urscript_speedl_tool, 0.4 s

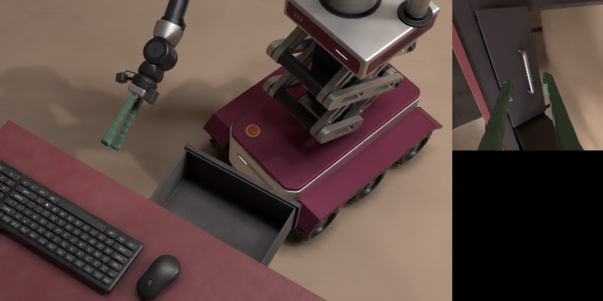R -268 1583 972, -47 42 -77, 22 91 36, 51. Camera 2198, 2 86 51, 100 -2 0

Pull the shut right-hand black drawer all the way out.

speedl(in_tool([-0.003, 0.003, 0.016, 0.00, 0.02, 0.01]), a=5)
rq_move(131)
